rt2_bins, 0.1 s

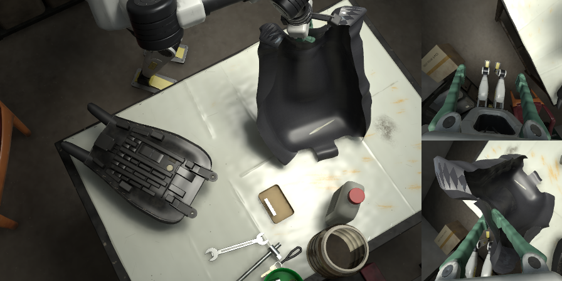R 650 -296 358, 29 23 -93, 11 -97 -21, 1. L 429 79 393, 0 0 -100, 0 -100 0, 124. Camera 585 -1036 1541, -9 30 -95, 96 28 0

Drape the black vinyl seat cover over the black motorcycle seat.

0 127 117 137 129 128 112 255 128 128 128 128 128 128 0
